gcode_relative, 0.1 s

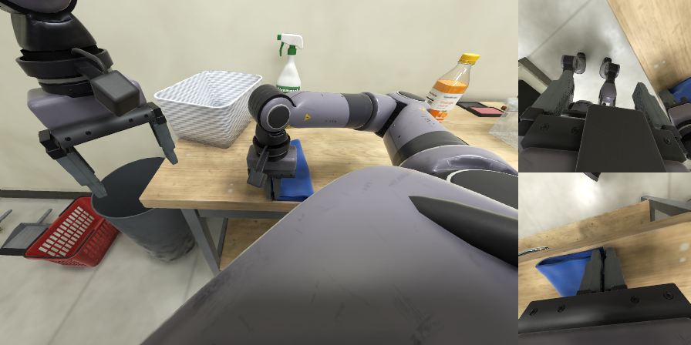R 306 -277 16, -4 -6 -100, 77 63 -7, 8. L 399 -60 162, 0 0 -100, 0 -100 0, 94. Camera 119 -56 348, 53 -50 -68, -68 -73 0

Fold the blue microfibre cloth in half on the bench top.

T1 G91 G1 X-1.1 Y-1.3 Z8.6 A0.0 B0.0 C0.0 S8.7
